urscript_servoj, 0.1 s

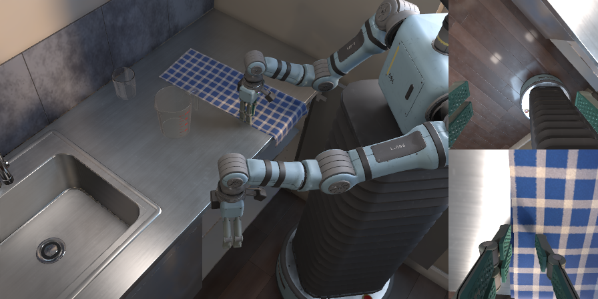R joints 23 11 89 11 -112 40, 410 -271 937, 0 0 -100, -65 -76 0, 31. L joints 63 0 42 0 -106 0, 552 212 1058, 0 0 -100, 0 -100 0, 120. Torso joints 490. Camera 675 782 2090, -11 -61 -78, -99 13 4
servoj([0.4038, 0.1848, 1.5459, 0.1882, -1.9525, 0.7025]) # right
rq_move(190) # right
servoj([1.1065, -0.0001, 0.7362, -0.0007, -1.8431, -0.0010]) # left
rq_move(0) # left
set_torso([0.490])

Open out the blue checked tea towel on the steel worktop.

servoj([0.4002, 0.1761, 1.5458, 0.1671, -1.9448, 0.7068]) # right
servoj([1.1072, 0.0000, 0.7346, -0.0005, -1.8422, -0.0012]) # left
